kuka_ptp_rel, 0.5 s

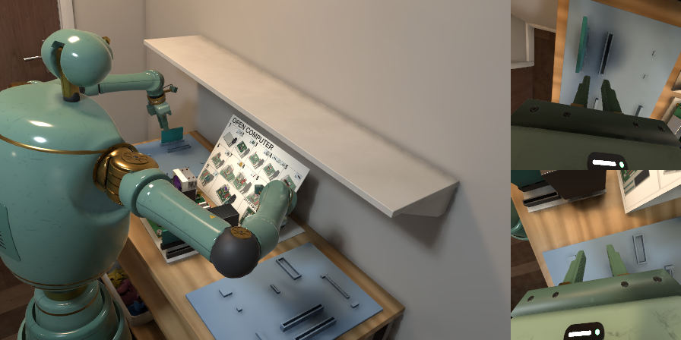R joints 88 95 -91 121 122 -78 -31, 362 -387 142, 10 33 -94, 96 -27 1, 39. L joints 79 44 -70 71 100 -93 39, 630 332 118, 23 -6 -97, -23 -97 0, 22. Torso joints 298. Base. Camera -404 -942 964, 68 51 -53, 66 -75 11

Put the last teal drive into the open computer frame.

R: PTP_REL {A1 -0.01, A2 0.00, A3 0.02, A4 -0.09, A5 0.46, A6 0.00, A7 -0.17}
L: PTP_REL {A1 3.91, A2 -13.84, A3 3.13, A4 -32.21, A5 -1.76, A6 3.66, A7 -20.26}
